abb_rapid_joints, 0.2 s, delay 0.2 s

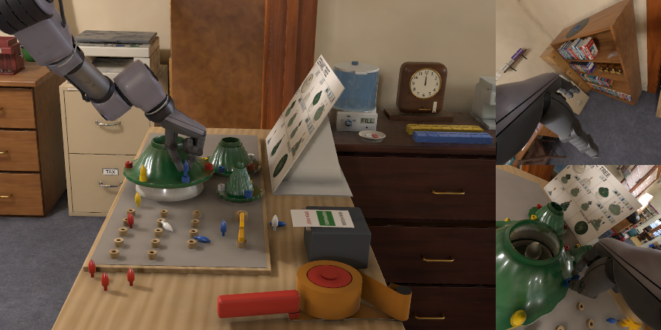R joints -47 38 99 -18 -30 77, 217 -501 964, -1 -3 -100, 87 -50 1, 0, tips 16 35 124, 21 57 126, 5 44 65, -12 43 57, -28 39 52. L joints -5 128 127 86 -36 55, 488 386 1467, 0 0 -100, -100 0 0, 96, tips 15 12 123, 26 -105 124, 5 -106 125, -16 -106 122, -40 -102 103. Torso joints 803. Base. Camera -838 -1246 1439, 82 46 -34, 50 -87 3
T_ROB_R: MoveAbsJ [-46.8,37.5,99.0,-18.4,-29.6,77.1], vmax, fine, tool0;
T_ROB_R: g_MoveTo 0.3;
T_ROB_R: Set_thumb [16.0,35.4,124.3];
T_ROB_R: Set_index [21.3,57.0,125.7];
T_ROB_R: Set_middle [5.0,44.3,64.5];
T_ROB_R: Set_ring [-11.7,42.5,56.9];
T_ROB_R: Set_little [-27.5,39.2,52.2];
T_ROB_L: MoveAbsJ [-5.1,128.3,127.4,85.8,-35.7,54.7], vmax, fine, tool0;
T_ROB_L: g_MoveTo 96.0;
T_ROB_L: Set_thumb [15.0,12.0,123.1];
T_ROB_L: Set_index [25.9,-105.4,124.4];
T_ROB_L: Set_middle [5.0,-106.2,125.3];
T_ROB_L: Set_ring [-16.1,-106.3,121.7];
T_ROB_L: Set_little [-39.7,-102.0,103.2];
Set_torso [803.5];
Set_base [0.0,0.0,0.0];

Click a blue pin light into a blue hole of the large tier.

T_ROB_R: MoveAbsJ [-45.4,36.0,97.6,-18.1,-29.4,74.9], vmax, fine, tool0;
T_ROB_R: g_MoveTo 0.0;
T_ROB_R: Set_thumb [16.1,43.3,122.2];
T_ROB_R: Set_index [20.2,49.6,123.2];
T_ROB_R: Set_middle [5.0,44.2,65.1];
T_ROB_R: Set_ring [-11.7,42.5,57.5];
T_ROB_R: Set_little [-27.7,39.6,52.1];
Set_base [-0.1,0.2,0.0];
